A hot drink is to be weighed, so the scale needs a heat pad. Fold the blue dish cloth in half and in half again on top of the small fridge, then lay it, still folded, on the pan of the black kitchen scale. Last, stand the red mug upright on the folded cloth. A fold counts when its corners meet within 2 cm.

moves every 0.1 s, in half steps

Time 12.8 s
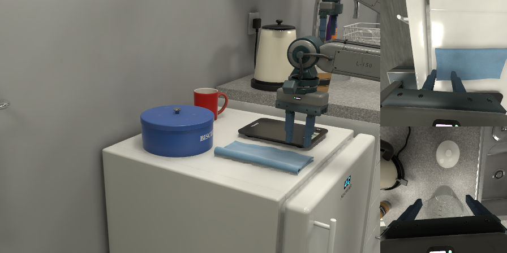C517 R632545690501600500557500582110e702523642 L564587500499600500420500560036e645536458

L513498488
hold
L504496498500498500500
hold
hold
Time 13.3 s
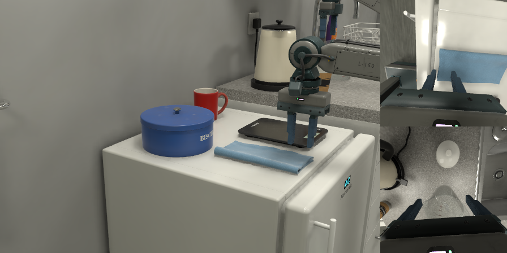C517 R632545690501600500557500582110e702523642 L565587499500600500416500555036e645535457

L503512501
L501530502
L501546502
L499550503500498500500
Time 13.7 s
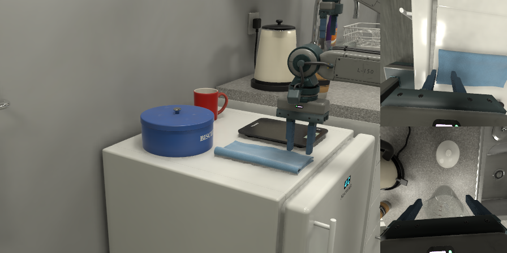C517 R632545690500600500557500582110e702523642 L564592499500600500416500555036e646536458

L499550503
L499544503
L501528502
hold
